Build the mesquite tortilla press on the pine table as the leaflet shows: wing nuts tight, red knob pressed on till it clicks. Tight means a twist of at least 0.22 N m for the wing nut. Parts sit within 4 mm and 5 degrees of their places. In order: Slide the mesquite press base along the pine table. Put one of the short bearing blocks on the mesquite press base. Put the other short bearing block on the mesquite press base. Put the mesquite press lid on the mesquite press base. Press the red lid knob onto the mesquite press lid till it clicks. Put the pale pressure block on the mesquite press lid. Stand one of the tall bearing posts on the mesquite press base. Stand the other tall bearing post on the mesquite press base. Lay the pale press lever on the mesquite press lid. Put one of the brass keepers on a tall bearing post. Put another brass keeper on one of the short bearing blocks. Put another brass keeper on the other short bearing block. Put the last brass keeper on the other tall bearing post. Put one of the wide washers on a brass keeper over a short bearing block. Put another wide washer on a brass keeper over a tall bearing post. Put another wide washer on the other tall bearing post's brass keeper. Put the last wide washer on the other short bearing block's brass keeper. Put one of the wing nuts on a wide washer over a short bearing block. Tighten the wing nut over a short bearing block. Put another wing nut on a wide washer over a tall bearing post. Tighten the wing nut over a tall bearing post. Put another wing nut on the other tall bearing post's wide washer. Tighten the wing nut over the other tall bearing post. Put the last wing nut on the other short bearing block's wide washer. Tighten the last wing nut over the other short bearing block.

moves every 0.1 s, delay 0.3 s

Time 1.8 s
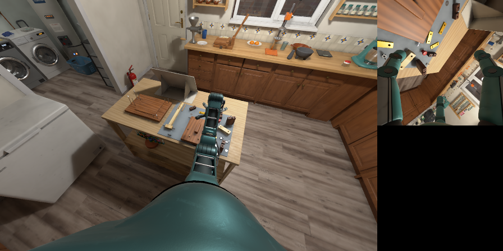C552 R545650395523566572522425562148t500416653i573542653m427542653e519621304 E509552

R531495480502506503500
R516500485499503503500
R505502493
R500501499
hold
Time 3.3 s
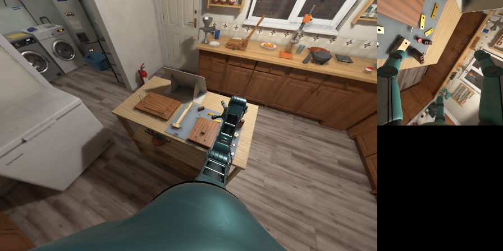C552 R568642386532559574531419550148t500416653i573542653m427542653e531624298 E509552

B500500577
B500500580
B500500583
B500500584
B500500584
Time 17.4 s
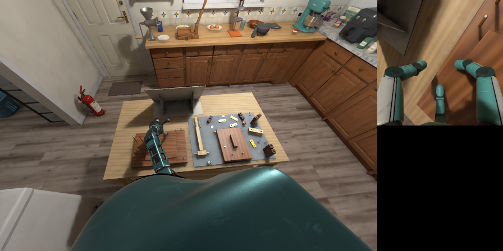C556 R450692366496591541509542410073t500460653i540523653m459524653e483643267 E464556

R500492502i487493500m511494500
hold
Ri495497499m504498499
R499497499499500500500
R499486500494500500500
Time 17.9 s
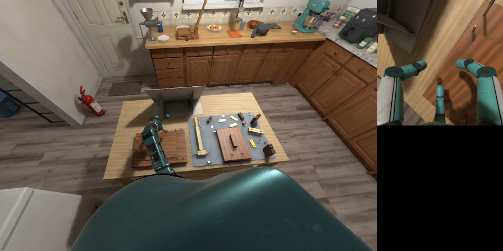C556 R450682366496591541509541409069t500460653i538522653m462522653e483643267 E464556

R499475503488500499500
R499470505479500498500
R499471504473500497500
R500467502476499498500
R501467500484499498500
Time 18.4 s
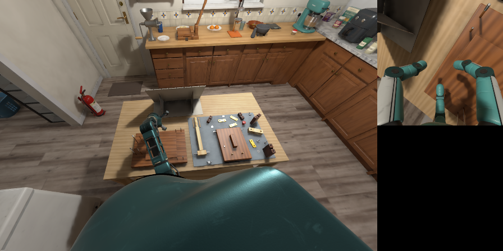C556 R450676367497595530509530405064t500460653i535520652m465520652e481641272 E464556

R501477498492500499500
hold
hold
hold
hold
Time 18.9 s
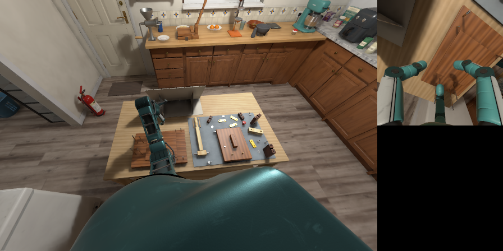C556 R450662366500600500510500401064t500460653i535520652m465520652e475629291 E464556

hold
R500500501
R500500501
hold
R500501500
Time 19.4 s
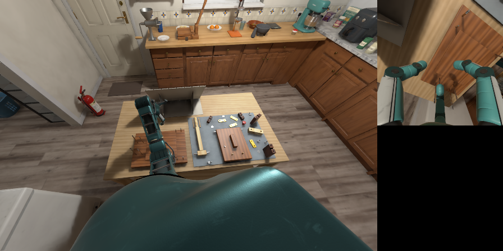C556 R450662366500600500510500400064t500460653i535520652m465520652e475629291 E464556

hold
hold
B500500502
B500500508
B500500518
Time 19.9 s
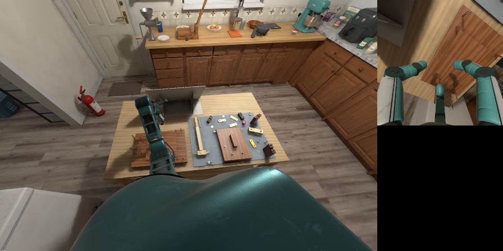C556 R450662366500600500510500400064t500460653i535520652m465520652e475629291 E464556

B500500529
B500500539
R498500499 B500500548
B500500556
B500500563
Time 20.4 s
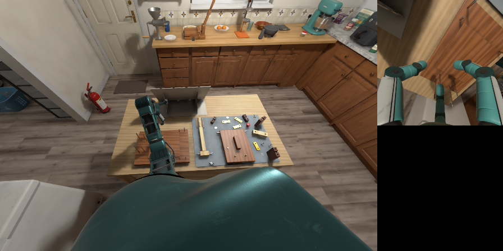C556 R450662366500600500510500400064t500460653i535520652m465520652e475629292 E464556

B500500569
B500500575
B500500579
R499499500 B500500582
B500500584
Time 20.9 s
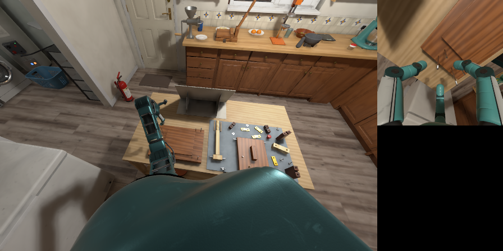C556 R449662366500600500510500400064t500460653i535520652m465520652e476629292 E464556

B500500585
R500500499 B500500586
B500500583
B500500581
B500500576
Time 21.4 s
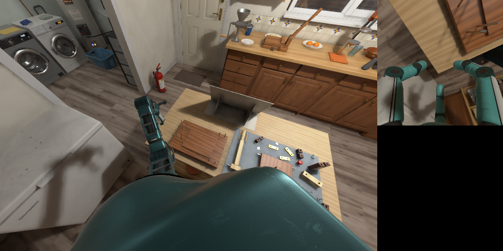C556 R449662366500600500510500400064t500460653i535520652m465520652e477629292 E464556

B500500572
R501500500 B500500565
B500500558
B500500550
R501500501 B500500541
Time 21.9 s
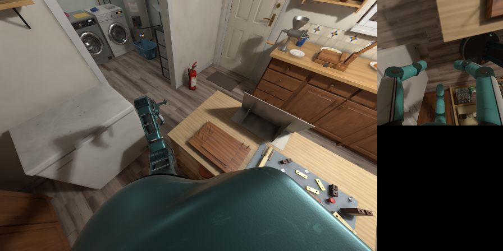C556 R449662366500600500510500400064t500460653i535520652m465520652e476629292 E464556

B500500531
B500500522
R501500500 B500500512
R502500500 B497500504
B489500500
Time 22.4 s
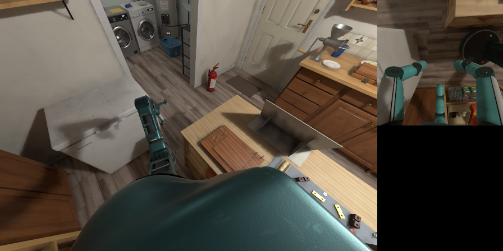C556 R450662366500600500510500400064t500460653i535520652m465520652e475629292 E464556

B476500499
B463500499
B452500500
B443500500
B437500500
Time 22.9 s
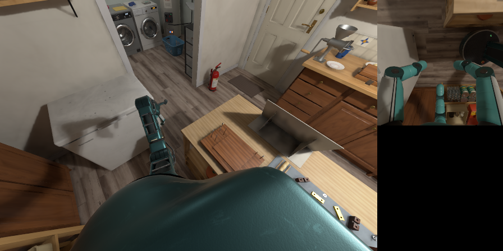C556 R451663365500600500510500400064t500460653i535520652m465520652e475629291 E464556

B433500500
B432500500
B435500500
B439500501
B446500501
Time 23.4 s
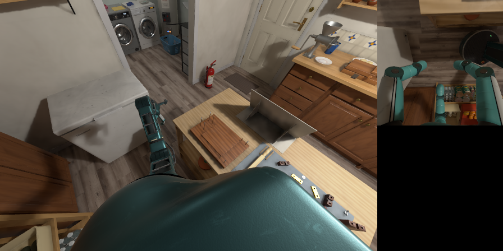C556 R450662366500600500510500400064t500460653i535520652m465520652e473629294 E464556

B456500500
B467500500
B480500500
hold
B500500496
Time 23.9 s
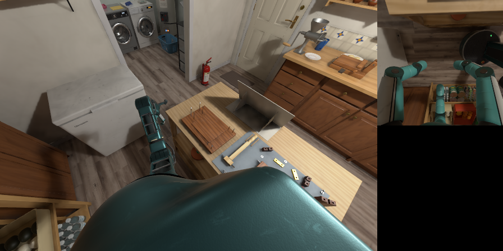C556 R450662367500600501510501401064t500460653i535520652m465520652e473629294 E464556

B501500489
B500500480
B500500473
R503498499 B500500467
B500500460
